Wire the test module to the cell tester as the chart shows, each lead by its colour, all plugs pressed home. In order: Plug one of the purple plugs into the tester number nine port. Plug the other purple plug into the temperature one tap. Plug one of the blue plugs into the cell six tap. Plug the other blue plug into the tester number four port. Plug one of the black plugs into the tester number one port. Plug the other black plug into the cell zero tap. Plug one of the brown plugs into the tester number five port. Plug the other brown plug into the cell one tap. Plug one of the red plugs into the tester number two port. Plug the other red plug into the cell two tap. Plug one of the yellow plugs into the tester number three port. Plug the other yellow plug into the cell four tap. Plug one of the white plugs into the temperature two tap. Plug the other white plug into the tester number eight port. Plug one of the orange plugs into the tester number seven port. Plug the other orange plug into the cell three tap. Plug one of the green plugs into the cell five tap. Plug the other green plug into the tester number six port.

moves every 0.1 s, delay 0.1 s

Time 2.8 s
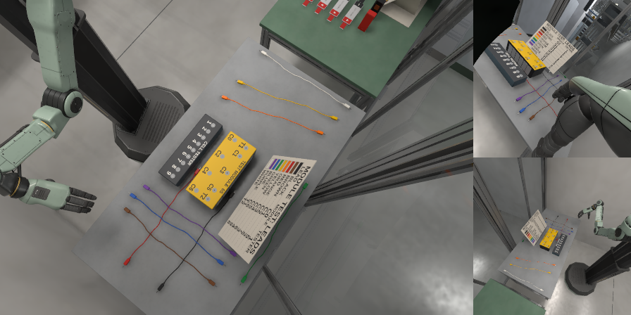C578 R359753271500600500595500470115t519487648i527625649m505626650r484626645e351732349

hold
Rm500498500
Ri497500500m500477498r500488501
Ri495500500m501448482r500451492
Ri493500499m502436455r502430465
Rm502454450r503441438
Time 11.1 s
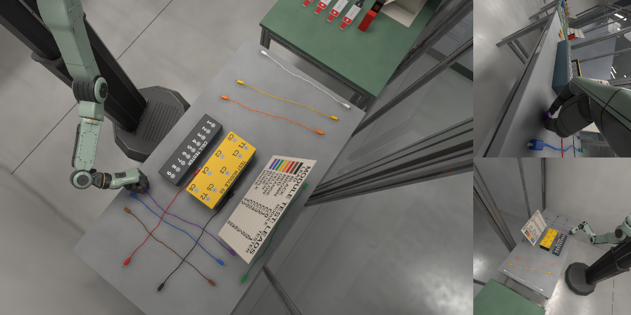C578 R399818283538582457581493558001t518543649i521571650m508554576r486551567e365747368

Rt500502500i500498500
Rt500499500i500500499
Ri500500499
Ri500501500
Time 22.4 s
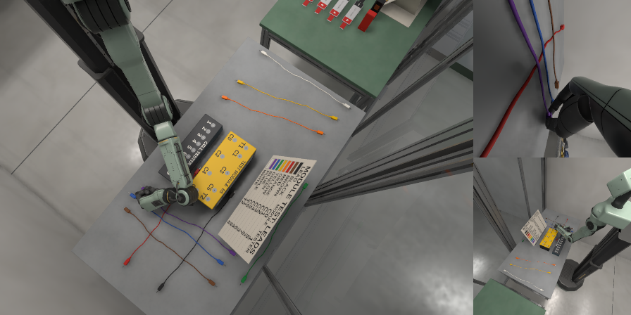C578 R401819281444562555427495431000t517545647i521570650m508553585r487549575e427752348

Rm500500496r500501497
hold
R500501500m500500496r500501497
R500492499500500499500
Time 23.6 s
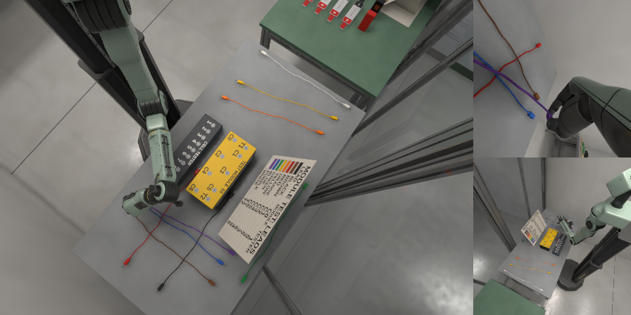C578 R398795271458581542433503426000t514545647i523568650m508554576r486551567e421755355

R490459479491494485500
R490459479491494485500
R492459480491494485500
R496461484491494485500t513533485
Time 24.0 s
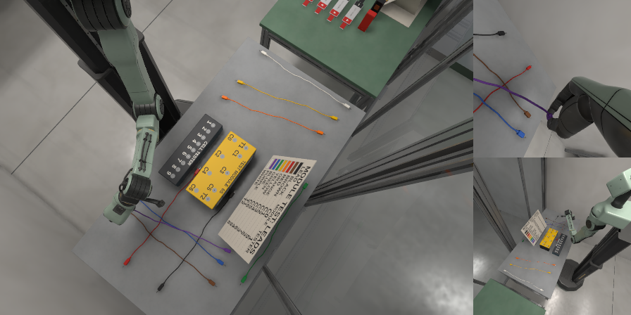C578 R394777261476593526442508419000t513545647i523568650m508554576r486551567e417754351

R504463493492494485500
R514471505492494485500
R522488519491493485500
R526505530491493484500
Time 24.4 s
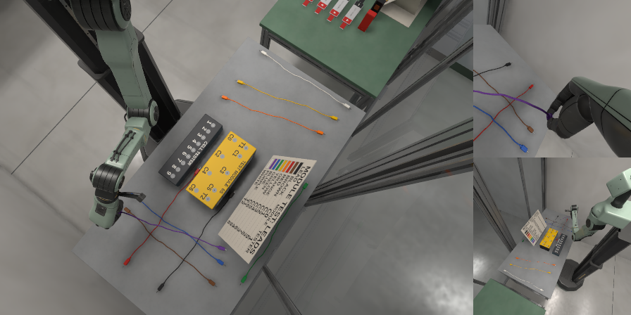C578 R397761257496599512452509412000t513545647i523568650m508554576r486551567e414752347

R526515534492493484500t514533485
R525520534493493484500
R524522534493492484500
R523524533493492484500
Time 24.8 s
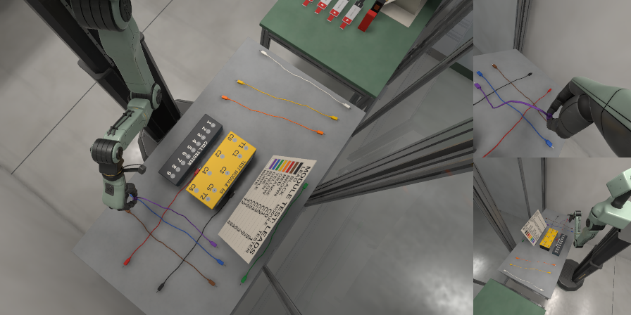C578 R409765270519598500465507407000t514545647i523569650m508554576r486551567e414757369

R524525533493492484500
R524527534493492484500
R524529534494492483500
R522532530495492484500
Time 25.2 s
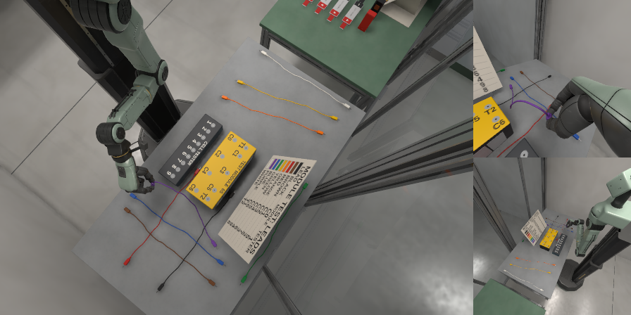C578 R422777287545589494481503402000t515544647i523569650m508554576r486551567e422756401

R517536524496493487500
R512535517497495490500
R506528508
R501518502500499498500
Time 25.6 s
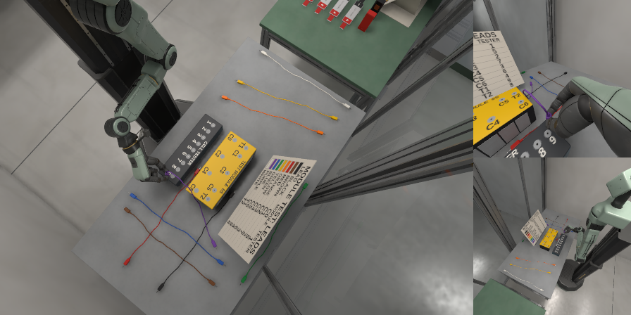C578 R429790296560580494490500401000t516544648i523569650m508554576r486551567e427753409

R500508500
Rt511531486i505470486
Rt510526489i504475489m500500499
Rt508519493i502482493m500501498r500501499
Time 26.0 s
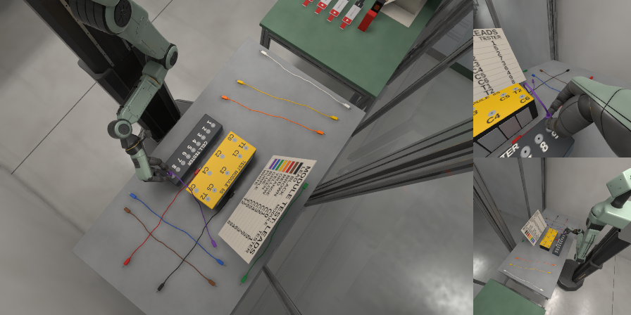C578 R430795296562579494491500400000t519544648i521569650m508554576r486551567e428753409

Rt505516495i503485495m500500499
Rt503516495
Rt501516495m500500501
hold
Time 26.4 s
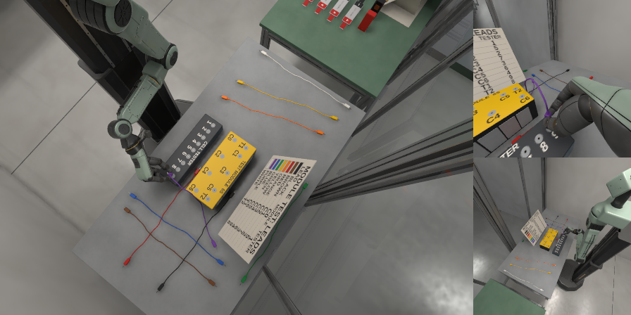C578 R430795296561579494491500400000t523543648i522571651m508554575r486552566e428753409

hold
Rt500516494i502483494r500499501
R499502500
R499508499500500501500
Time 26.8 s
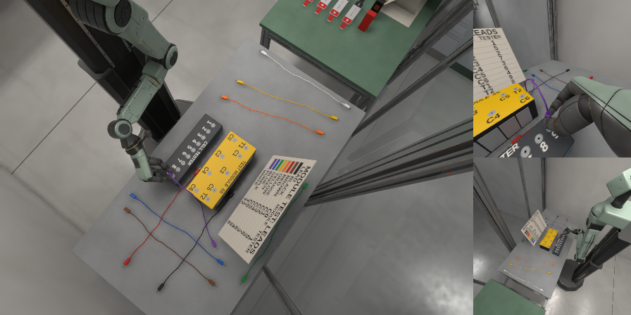C578 R430795296561579494491500400000t522543648i522571651m508555575r486552567e428753409

R499510498
R500508498500500501500
R500505499
R500504500t501516495
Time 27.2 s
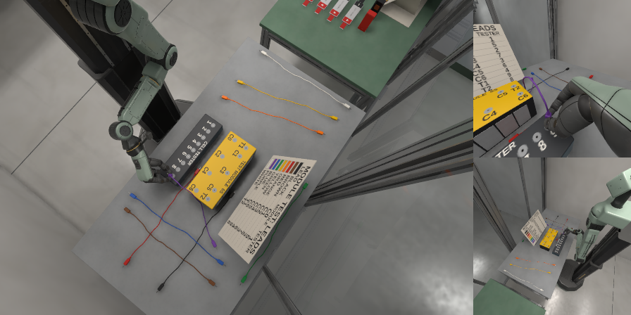C578 R429798296560579495491500400000t520543648i521571651m508555575r486551567e427754408

R500505501
R500505502
R500506502t500519493i503480492
R501506502t500523491i504476490
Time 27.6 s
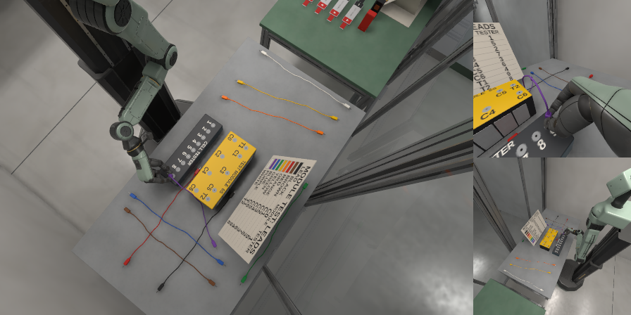C578 R429799296560579494490500400000t521544648i522571651m508555575r486551567e427753408

Rt500526489i505473488
Rt501529487i506469486
R502505501t501532485i506466484
R502504501t501534485i506465483
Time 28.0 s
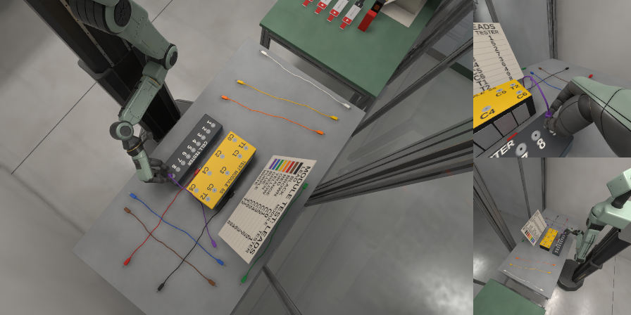C578 R429799296561579494490499400000t520544648i522570650m508555575r486551567e428753409

R501499500
R500495499t502533485
hold
Rt508526490i504472488r500501499
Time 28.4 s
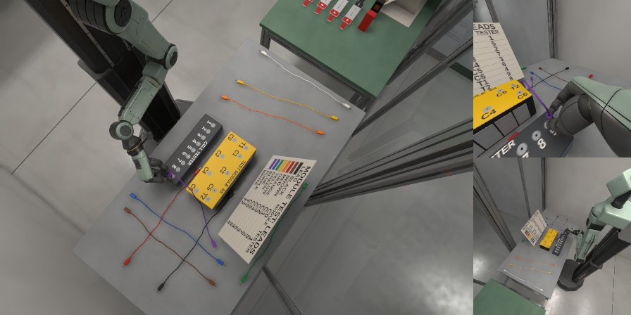C578 R429798296560580494490500400000t512546647i523569650m508555575r486551567e427754408

Rt510518494i502479492m500500499
Rt511514496i502484494
hold
Rm500500501
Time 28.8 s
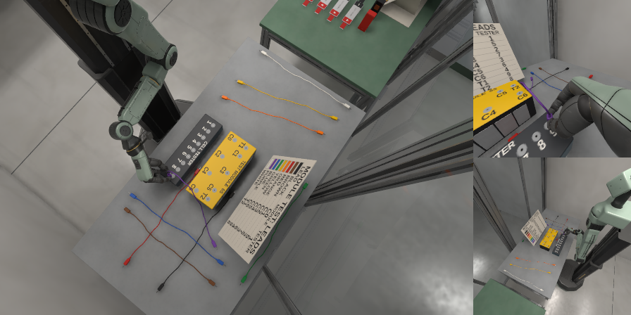C578 R429798296560580494491500400000t514544647i521570650m508555575r486552566e427754408

hold
hold
R502500501500500503500
R503500501501500506500
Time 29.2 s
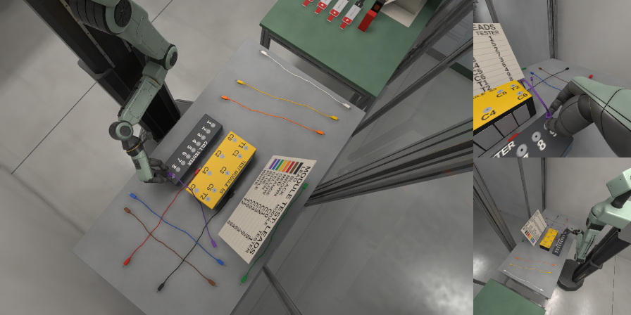C578 R429798296560580494491500400000t517544648i523570650m508555575r486552566e427754408

R504500501501500506500
R503500501500500505500
R502501501500500503500
R501503500
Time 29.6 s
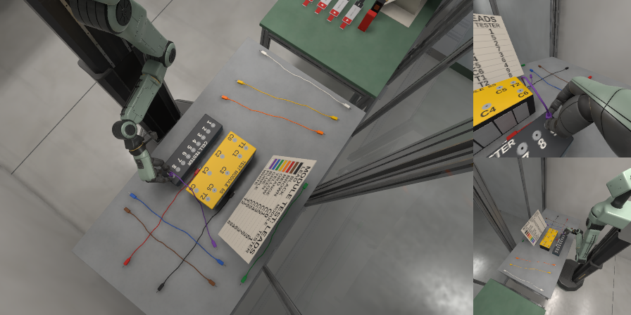C578 R430798296553585495490500400000t517544648i523570650m508555575r486552566e426753411

R500505500
R499506500t504518494i502482494r500499501
R500508500t503522492i502479492
R501509500t503525490i503475490
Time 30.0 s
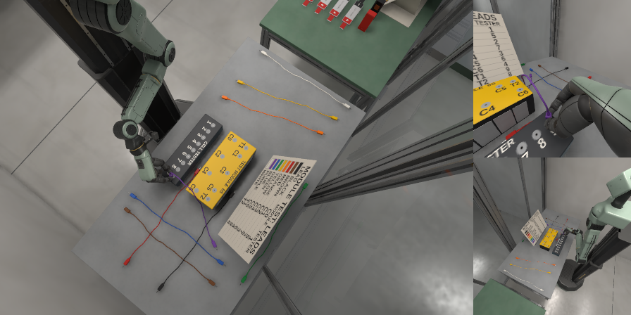C578 R430799296553585495490500400000t518544648i523570650m508555575r486552567e425753411

Rt504528488i505471487
Rt505531486i506468485
Rt506534484i507465483
hold
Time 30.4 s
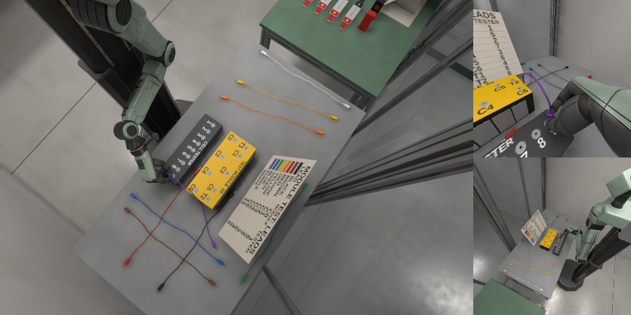C578 R430801296553585495490500400000t517545647i522570650m508555575r486551567e425753411

hold
R500499500t506533485
R500495500
R500495499t506530487i506467485
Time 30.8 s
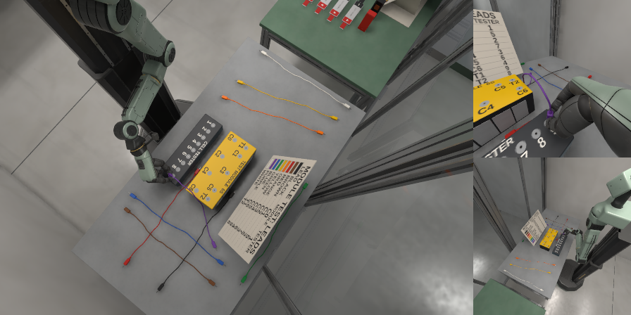C578 R430800296553585495490500400000t516545647i522570650m508555575r486551567e425753411

Rt506524491i504474489m500500499r500501499
Rt506516494i503482493
Rt506514495i498485494
Rt509512496
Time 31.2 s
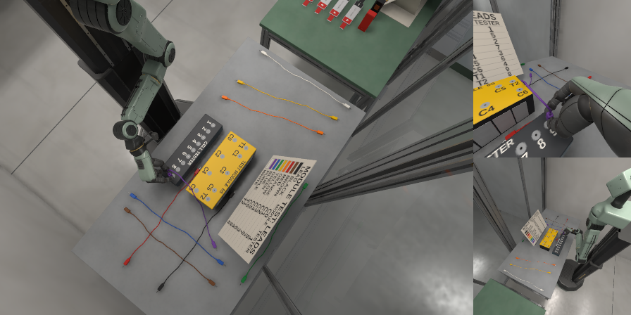C578 R430799296553585495490500400000t512547646i528568650m508555575r486552566e425753411

Rt511514496m500500501
hold
hold
hold
